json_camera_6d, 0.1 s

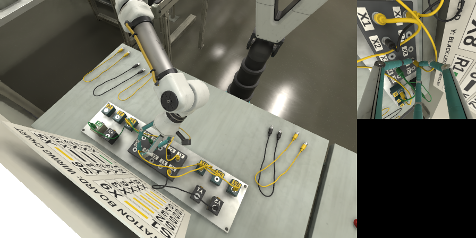R -124 116 629, -55 62 57, -76 -9 -64, 20, tips 0 -22 199, 8 10 200, -8 13 201. Base. Camera 688, -2 -46 -89
{"arm": {"position": [-0.124, 0.116, 0.629], "rotation": [0.342, 0.781, -0.523, -0.765, -0.092, -0.637], "gripper": 0.020, "thumb": [0.000, -0.022, 0.199], "index": [0.008, 0.010, 0.200], "middle": [-0.008, 0.013, 0.201]}, "base": [0.000, 0.000, 0.000]}

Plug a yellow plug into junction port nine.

{"arm": {"position": [-0.122, 0.118, 0.637], "rotation": [0.341, 0.783, -0.521, -0.768, -0.087, -0.634], "gripper": 0.006, "thumb": [0.000, -0.021, 0.199], "index": [0.002, 0.007, 0.199], "middle": [-0.003, 0.006, 0.199]}, "base": [0.000, 0.000, 0.000]}
